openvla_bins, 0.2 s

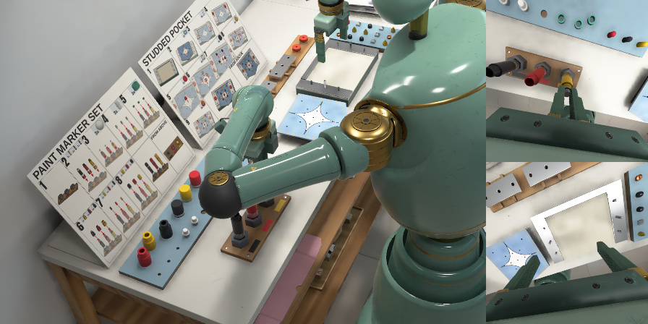R 251 -323 2073, 11 71 69, 58 -62 53, 110. L 45 18 1783, 11 71 69, 43 -66 61, 11. Base. Camera 1379, -11 -71 -69

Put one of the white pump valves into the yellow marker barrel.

128 128 128 128 128 128 255 127 126 127 128 128 128 1 128 128 128
